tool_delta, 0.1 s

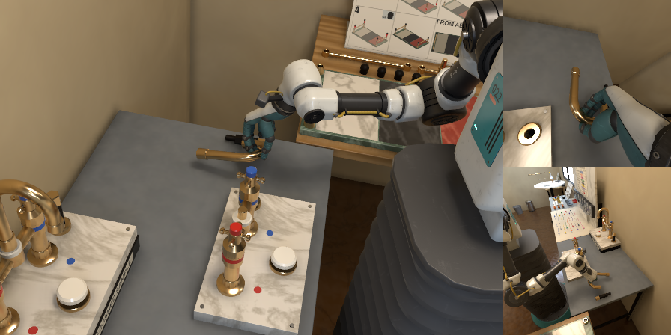R 87 848 953, 4 95 -32, -68 26 68, 16, tips 14 31 124, 22 63 126, 4 63 125, -10 43 56, -22 42 51. Base. Camera 938, 6 69 73, 100 -8 0

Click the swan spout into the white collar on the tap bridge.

R511498482509510509485t504533485i498480492m500482491r500499500l500500500 B500500500
